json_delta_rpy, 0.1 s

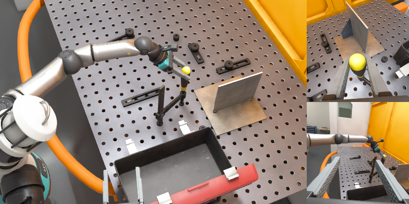R 300 -168 1314, 29 96 -7, 96 -29 1, 80. L 693 210 1119, 67 -30 -68, -41 -91 0, 34. Camera 206 -633 2441, 20 49 -85, 93 -37 0

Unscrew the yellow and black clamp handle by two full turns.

{"left": {"position": {"x": 0.5, "y": 0.4, "z": 0.1}, "rotation": {"roll": 0.2, "pitch": 0.0, "yaw": 6.1}, "grip": 0.31}}
